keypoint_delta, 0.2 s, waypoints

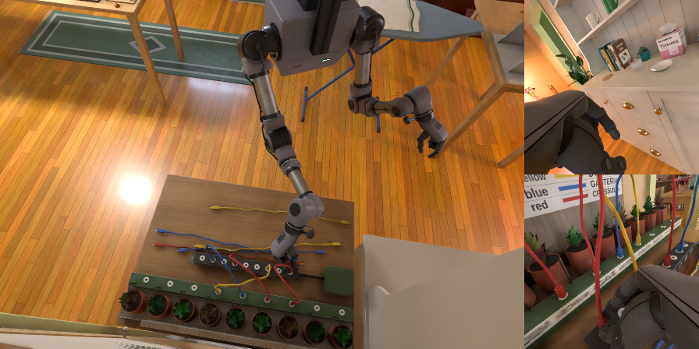R 131 1095 230, 32 75 -58, -93 12 -35, 0, tips 15 35 124, 21 55 125, 5 45 63, -12 42 56, -28 40 51. L 674 980 653, 8 96 -25, -74 23 63, 11, tips 15 -28 124, 22 -65 126, 5 -43 74, -11 -40 66, -27 -38 59. Base. Camera 1158, 3 87 48, 100 -3 0

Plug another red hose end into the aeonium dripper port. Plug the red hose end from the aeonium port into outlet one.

R500501500504500503495501500t506521491i498478489m500500500r500500500l500500500 L500500500497500502504498497t500500500i500500500m500500499r500500500l500500499 B500500500
